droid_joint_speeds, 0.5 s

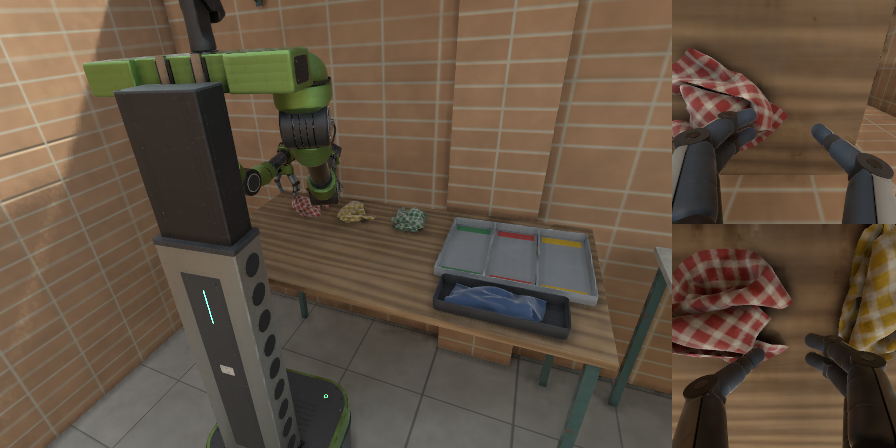R joints -18 35 67 37 -87 112, 650 27 74, 1 -1 -100, -3 -100 1, 44, tips 0 -30 145, 12 31 146, -12 31 146. L joints -8 36 66 -40 -97 -100, 686 212 81, 0 0 -100, 19 98 0, 60, tips 0 39 145, 12 -38 146, -12 -38 146. Torso joints 651. Base. Camera -775 -643 771, 81 35 -47, 35 -93 -8

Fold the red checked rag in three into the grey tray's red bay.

[-0.07, 0.04, -0.25, 0.05, -0.05, -0.40, 0.71, 0.000, -0.007, 0.002, 0.000, 0.000, 0.001, 0.000, 0.000, 0.001, 0.00, 0.00, 0.00, 0.00, 0.00, 0.00, 0.52, 0.000, 0.000, 0.000, 0.000, 0.000, 0.000, 0.000, 0.000, 0.000, 0.000, 0.000, 0.000, 0.000]
